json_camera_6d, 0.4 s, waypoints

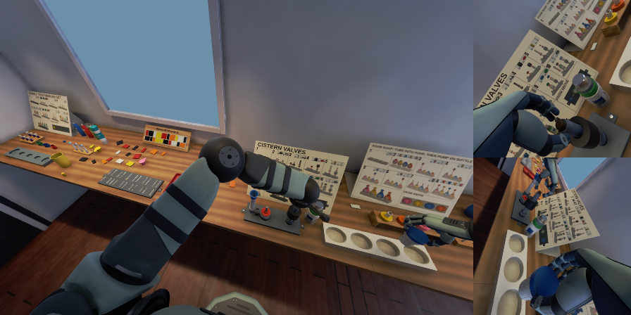R 591 252 511, 0 72 69, -56 -57 60, 46, tips 13 11 104, 18 69 105, 4 70 105, -11 63 102. L 247 183 630, 1 72 69, -52 60 -61, 30, tips 13 -18 104, 20 -61 105, 5 -61 105, -8 -34 56. Base. Head 16 44. Camera 751, 0 -72 -70
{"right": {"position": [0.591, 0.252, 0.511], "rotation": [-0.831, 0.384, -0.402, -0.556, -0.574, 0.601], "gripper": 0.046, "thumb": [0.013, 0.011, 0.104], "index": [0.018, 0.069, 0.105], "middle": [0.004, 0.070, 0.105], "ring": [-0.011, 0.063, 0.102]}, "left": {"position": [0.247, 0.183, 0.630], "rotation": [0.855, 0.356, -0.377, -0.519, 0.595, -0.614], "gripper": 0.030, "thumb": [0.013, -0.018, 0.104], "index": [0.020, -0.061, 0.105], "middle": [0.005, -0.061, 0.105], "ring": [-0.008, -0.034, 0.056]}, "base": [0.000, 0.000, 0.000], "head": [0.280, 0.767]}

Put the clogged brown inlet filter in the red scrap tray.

{"right": {"position": [0.590, 0.252, 0.511], "rotation": [-0.831, 0.384, -0.402, -0.556, -0.574, 0.601], "gripper": 0.032, "thumb": [0.013, 0.033, 0.099], "index": [0.017, 0.057, 0.104], "middle": [0.003, 0.062, 0.104], "ring": [-0.010, 0.061, 0.102]}, "left": {"position": [0.247, 0.184, 0.631], "rotation": [0.860, 0.354, -0.369, -0.511, 0.598, -0.618], "gripper": 0.030, "thumb": [0.013, -0.020, 0.104], "index": [0.020, -0.060, 0.105], "middle": [0.005, -0.059, 0.105], "ring": [-0.008, -0.034, 0.056]}, "base": [0.000, 0.001, -0.001], "head": [0.279, 0.767]}
